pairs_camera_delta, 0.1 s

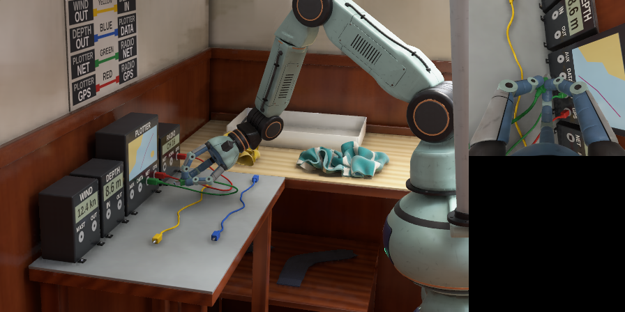R -122 54 1850, -80 56 -21, -58 -62 53, 6, tips 0 -14 145, 4 2 141, -12 7 146. Base. Camera 1487, 2 -96 -29

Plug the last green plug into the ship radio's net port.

position x=-3 y=-13 z=+52 rotation rx=-0.2 ry=+8.4 rz=+3.3 grip=-6 thumb thumb_x=-1 thumb_y=+19 thumb_z=-11 index index_x=-10 index_y=-5 index_z=-6 middle middle_x=+21 middle_y=-20 middle_z=-18 | base forward=+0 left=+0 turn_left=+0.0
